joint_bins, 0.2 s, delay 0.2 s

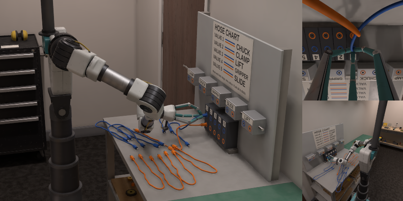R joints 65 30 -122 96 -29 -79 67, 673 -66 105, 98 0 -18, 9 86 50, 2, tips 0 -8 200, 9 6 200, -3 3 197. Torso joints 457. Base. Camera -233 -2191 1025, 28 90 -34, 96 -29 1

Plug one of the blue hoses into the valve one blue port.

128 128 128 125 128 131 129 0 128 130 127 128 128 128 128 126 128 128 128 128 128
